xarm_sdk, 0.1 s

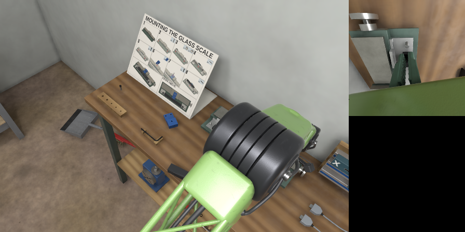R 1023 -52 910, 0 -1 -100, -98 -21 0, 9. Base. Camera 406 -103 1851, 46 42 -78, 67 -74 0
arm.set_servo_cartesian([1023.4, -52.2, 909.6, 179.8, -0.3, -78.2])
arm.set_gripper_position(70)
base.move(0.0, 0.0, 0.0)

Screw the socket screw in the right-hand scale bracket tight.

arm.set_servo_cartesian([1022.3, -51.9, 909.6, 180.1, 0.1, -95.7])
arm.set_gripper_position(0)
